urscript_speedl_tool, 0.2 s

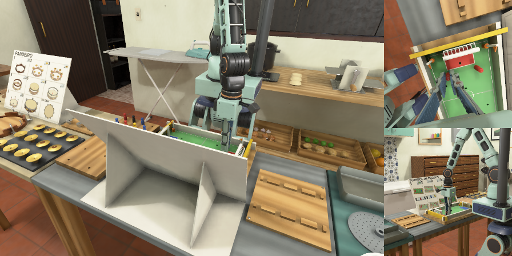R 125 428 618, 0 100 -1, -43 -1 -90, 13. Base. Camera 1296, 1 50 86, 100 -1 0

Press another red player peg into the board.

speedl(in_tool([0.000, 0.000, -0.002, 0.00, 0.00, 0.00]), a=5)
rq_move(255)
set_base([0.000, 0.000, 0.00])
